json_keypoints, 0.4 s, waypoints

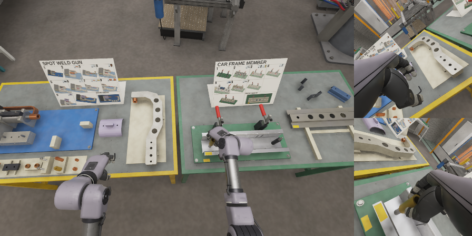R 501 -187 136, 2 0 -100, 84 54 2, 19, tips 15 28 124, 22 62 125, 5 62 126, -12 42 57, -28 39 52. L 341 281 262, 0 0 -100, -100 0 0, 44, tips 15 -17 124, 23 -76 125, 5 -76 125, -11 -40 66, -27 -37 59. Base. Head 0 64. Camera 222 0 985, 44 0 -90, 0 -100 0
{"right": {"points": [499.0, -187.8, 255.8, 485.0, -197.9, 135.5, 517.6, -176.6, 136.2], "thumb": [14.8, 28.1, 124.2], "index": [21.8, 62.4, 125.5], "middle": [5.0, 61.8, 125.6], "ring": [-11.6, 41.8, 57.5], "little": [-27.5, 39.3, 52.0]}, "left": {"points": [340.6, 281.4, 382.1, 309.1, 281.0, 262.0, 372.8, 280.8, 262.2], "thumb": [14.7, -17.4, 124.4], "index": [23.1, -76.3, 125.5], "middle": [5.0, -75.9, 125.0], "ring": [-11.3, -40.2, 65.8], "little": [-27.0, -37.4, 59.4]}, "base": [0.0, 0.0, 0.000], "head": [-0.001, 1.116]}

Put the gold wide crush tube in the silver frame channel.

{"right": {"points": [499.4, -187.8, 245.2, 491.6, -193.8, 125.0, 511.8, -180.7, 125.5], "thumb": [15.8, 35.2, 122.3], "index": [21.9, 58.1, 124.3], "middle": [5.0, 58.9, 124.9], "ring": [-11.5, 41.8, 57.4], "little": [-27.1, 38.6, 52.6]}, "left": {"points": [340.8, 281.4, 382.1, 309.2, 281.0, 262.1, 373.0, 280.8, 262.2], "thumb": [14.8, -17.1, 124.7], "middle": [5.0, -75.7, 124.9], "ring": [-11.4, -40.2, 65.9], "little": [-27.3, -37.6, 59.2]}, "base": [0.2, -0.3, 0.000], "head": [0.002, 1.116]}
